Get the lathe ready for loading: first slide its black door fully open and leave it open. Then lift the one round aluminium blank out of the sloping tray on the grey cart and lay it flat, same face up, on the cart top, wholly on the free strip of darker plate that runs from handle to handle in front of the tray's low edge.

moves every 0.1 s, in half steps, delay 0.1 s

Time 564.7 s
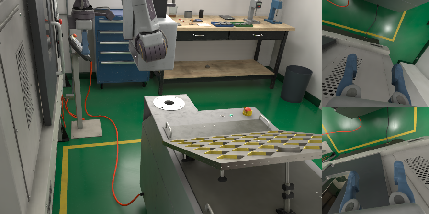C529 R418574571500600500524500403072e458530623 L444580483500600500525500403072e480528533

hold
R497508508
R489522519
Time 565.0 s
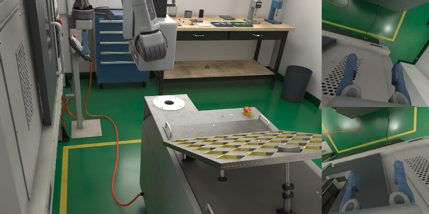C529 R418574571500600500524500403072e458530623 L444580483500600500525500403072e480528533

R479544539
R467564555
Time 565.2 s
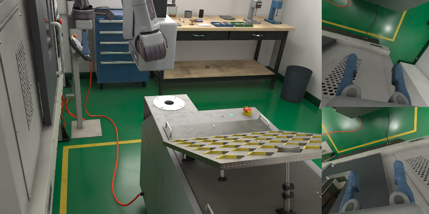C529 R417577573500600500524500403072e456529626 L444580483500600500525500403072e480528533

R461582571
R456592577
